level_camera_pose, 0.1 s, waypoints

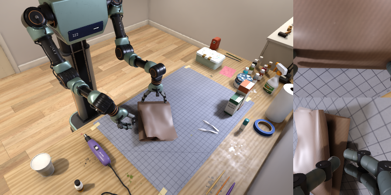R -53 821 637, 52 84 14, -81 54 -23, 5, tips 0 -12 146, 12 10 147, -12 11 147. L 80 857 862, -2 100 0, -100 -2 -7, 126, tips 0 73 146, 12 -72 146, -12 -72 146. Camera 916, 3 70 72, 100 -4 0
R487705409552584514419554477005t500500500i500500500m500500500 L520714465498600500400498493126t500500500i500500500m500500500

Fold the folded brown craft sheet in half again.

R487706409552584514419554477005 L520718465499600500400499494126i500500501m500501501
